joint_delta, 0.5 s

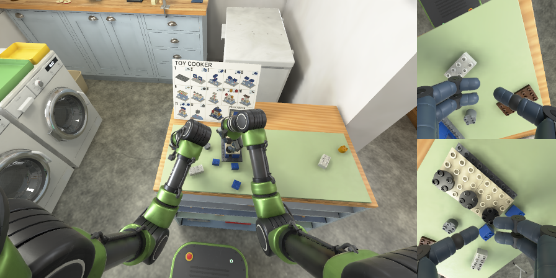R joints -17 14 106 20 -85 153, 552 -39 104, -1 0 -100, -66 -75 0, 19, tips 0 -19 129, 12 17 131, -12 18 131. L joints -21 6 113 -43 -109 -113, 485 141 85, 0 0 -100, 45 89 0, 18, tips 0 18 129, 12 -17 130, -12 -17 130. Torso joints 682. Base. Camera 105 7 796, 56 5 -83, 9 -100 0

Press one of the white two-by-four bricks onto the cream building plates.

R500500499500501499501t500500500i500500501m500500500 L500479451514553549500t500500500i500500500m500500500 T542
